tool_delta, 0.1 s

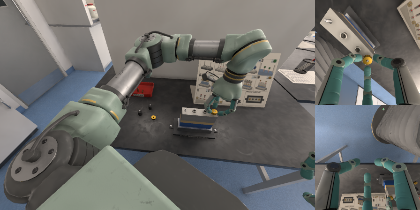R 343 300 38, 0 100 0, -80 0 60, 41, tips 0 -29 146, 24 14 146, -24 14 146. L 240 355 317, 0 100 0, 30 0 95, 30, tips 0 23 147, 20 -12 146, -20 -11 147. Base. Head 37 46. Camera 1332, 0 72 69, 100 0 0

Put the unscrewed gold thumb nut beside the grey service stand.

R500500500500500500501t500500500i500500500m500500500 L500501500501500578499t500500500i500500499m500500500 B500500500 E500500
